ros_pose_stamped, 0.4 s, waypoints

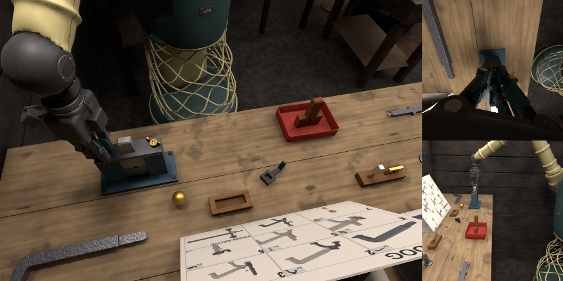R 695 -491 142, 1 1 -100, -83 56 0, 12. Base. Camera 1058 -406 629, -48 25 -84, 43 90 1
pose: {position: {x: 0.6946, y: -0.4905, z: 0.1418}, orientation: {x: -0.471, y: 0.882, z: 0.002, w: 0.004}}
gripper: {position: 0.0118}
base: {forward: 0.0000, left: 0.0000, turn_left: 0.000}

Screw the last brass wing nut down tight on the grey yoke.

pose: {position: {x: 0.6957, y: -0.4906, z: 0.1424}, orientation: {x: -0.064, y: 0.998, z: -0.001, w: -0.001}}
gripper: {position: 0.0000}
base: {forward: 0.0000, left: 0.0001, turn_left: 0.000}
